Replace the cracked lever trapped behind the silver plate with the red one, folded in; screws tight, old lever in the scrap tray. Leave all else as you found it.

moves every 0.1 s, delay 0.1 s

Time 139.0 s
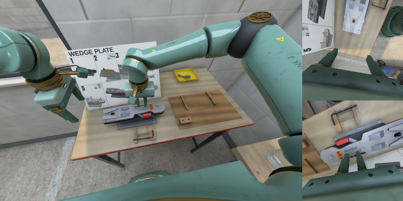C552 R487595321500600500404500471022e558519319 L429577304500600501519501402088e370525261 E490552

R521498501500441500500
R520498501500441500500
R519499500500440500500
R519499500500440500500
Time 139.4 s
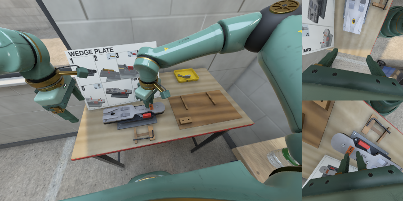C552 R497595321499600501463500407022e565515317 L429577304500600501519501402088e370525261 E490552

R519498500500440500500
R515500501500440499500
R510502501500440499500
R505505500499441500500
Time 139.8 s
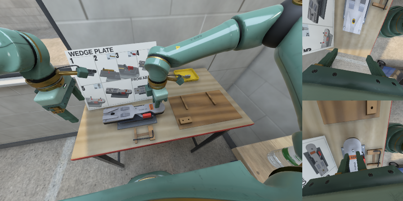C552 R504595322500600500550500413022e570512316 L429577304500600501519501402088e370525261 E490552

R502506499499441500500
R501506499500440500500
R500505499500440500500
R500505499500440500500
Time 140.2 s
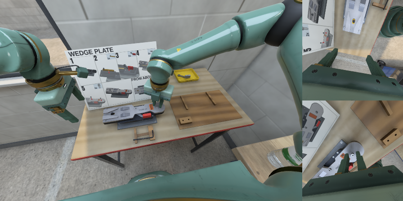C552 R505598322500600499599500485022e569512316 L429577304500600501519501402088e370525261 E490552

R500503500500441500500
R500502500500441500500e495494499
R500501500500446500500
R500500499500467500500
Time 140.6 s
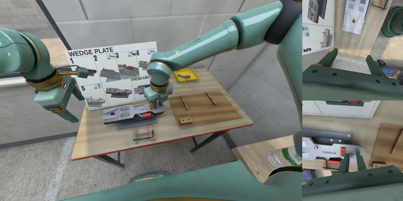C552 R504600323500600499574500567022e568510315 L429577304500600501519501402088e370525261 E490552

hold
hold
hold
R500499500500525500478
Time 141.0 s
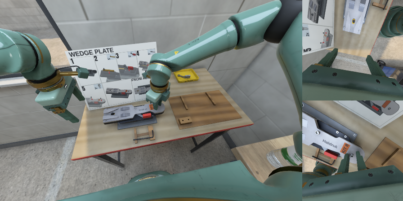C552 R504600323501600499560500580022e568510315 L429578304500600501519501402088e370525261 E490552

R500499500500550500500
R500499500500559500500
R500499499500560500500
R500500499501560500500
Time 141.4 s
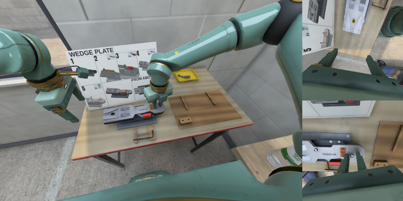C552 R504599323500600499598500522022e569512316 L429578304500600501519501402088e370525261 E490552

R500500499501559500500
R501500499500559500500e503505501
R501501499500560500500
R501501500500560500500
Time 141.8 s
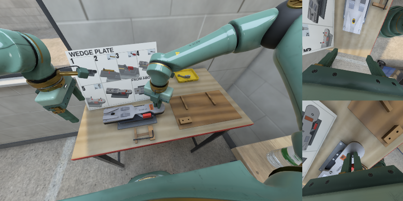C552 R505599322500600500578500438009e570514316 L429577304500600501519501402088e370525261 E490552

R501501500500560501500
R501501500500560500500
R501501500500560500500
R500501501501559500500e502506501
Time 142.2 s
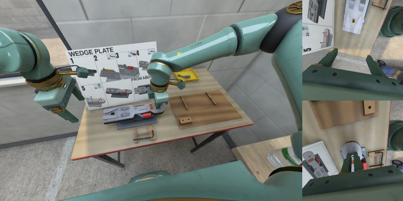C552 R505599321500600499499499400009e572518317 L429577304500600501519502402088e370525261 E490552

R500501501501559500500
R500500501501560500500
R500500502500560500500
R501500502500560499500
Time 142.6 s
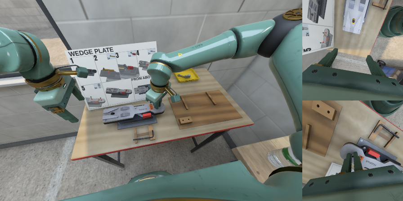C552 R504599321500600500421500438009e573521317 L429577304500600501519501402088e370524261 E490552

R501500502501560499500
R501500502501560499500
R501500502501560500500
R502500502501560500500e503509500
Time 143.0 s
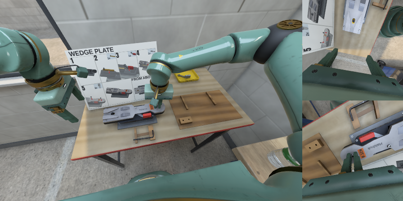C552 R503599321500600500403500523009e574526318 L429577304500600501519501402088e370524261 E490552

R502500502501560499500
R502501502500560499500
R502501502500560500500
R502501501500560500500
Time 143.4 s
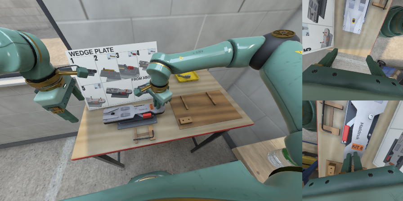C552 R503599322500600500457500590009e576531318 L429577304500600501519501402088e370525261 E490552

R503501501500556499500
R503501501500535499500
hold
R503501500500502499500
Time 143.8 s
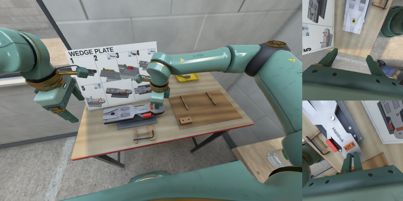C552 R503599322500600500520500598009e576535318 L429577304500600501519501402088e370525261 E490552

hold
hold
R501500500500500500500
hold
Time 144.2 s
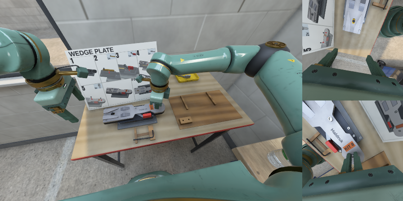C552 R503599322500600500521500598009e576535318 L429577304500600501519501402088e370524261 E490552

hold
hold
R500500500500500500500
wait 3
R501500500500495500515
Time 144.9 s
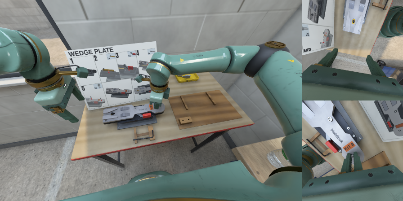C552 R503599322500600500522500598009e576535318 L429577304500600501519501402088e370525261 E490552

R501500500500474499510
R502501500500452499500
R501500500500442500500
R500500499500440500500
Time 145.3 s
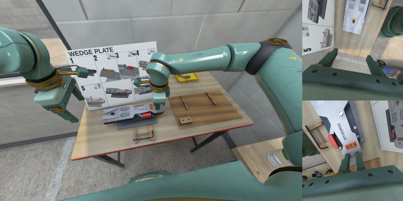C552 R503599322501600500474501596019e575531318 L429577304500600501519501402088e370524261 E490552

R500499499500440500500
R500499500500440500500
R500499500500440500500
R501500500500441500500
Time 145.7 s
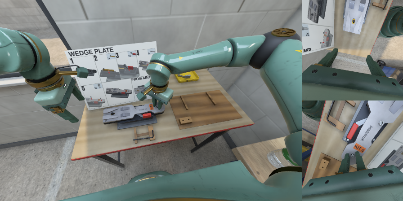C552 R503599322501600500408501539019e574526318 L429577304500600501519501402088e370524261 E490552

R501499500500441500500
R500499499500440500500
R500499499500440500500
R500499499499440500500e496488499
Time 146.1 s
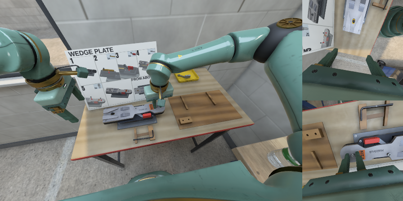C552 R504599321500600501412501452019e573522317 L429577304500600501519501402088e370524261 E490552

R500499500499441500500
R500500500500441501500
R500500500500440501500
R501499500500440500500
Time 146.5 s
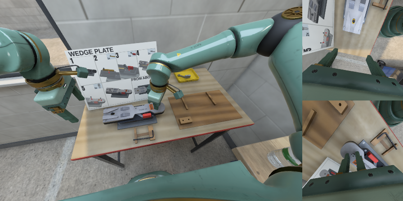C552 R505599321499600500482500402019e572518317 L429577304500600501519501402088e370524261 E490552

R500499499500440500500
R500500499500440500500
R500499499500441500500
R500500499500441500500
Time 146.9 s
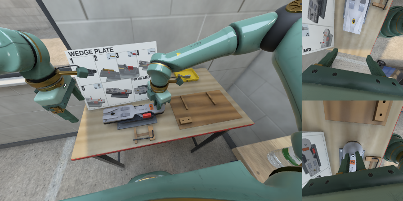C552 R505599322499600500566500425019e570514316 L429577304500600501519501402088e370524261 E490552

R500500500500440500500
R500499500500440500500
R500499499500441500500
R500500499500440500500
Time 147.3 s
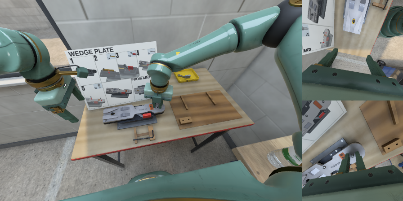C552 R505599322500600500600500505019e569512316 L429577304500600501519501402088e370524261 E490552

R500500500500440499500
R500499500500445499500
R500499500500465500500
hold
